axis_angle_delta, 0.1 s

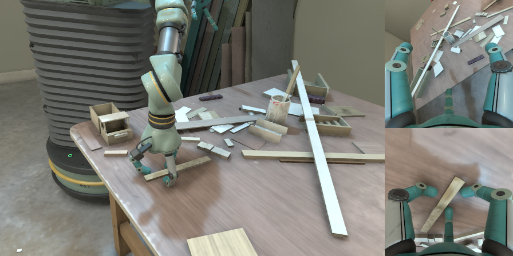R 413 -591 0, 0 0 -100, -61 79 0, 47, tips 0 -32 133, 28 16 132, -27 16 133. L 479 73 315, 55 -68 -48, -81 -57 -12, 142, tips 0 82 147, 71 -41 147, -71 -41 147. Camera 516 -1102 437, -6 87 -49, 99 11 8

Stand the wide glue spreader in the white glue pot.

right position: 0.0 0.0 -0.2; rotation: 0.57 0.76 0.31 0.1; gripper: 4.3; thumb: 0.0 0.3 0.0; index: -0.3 -0.2 0.0; middle: 0.4 -0.2 0.0
left position: 0.0 0.0 0.0
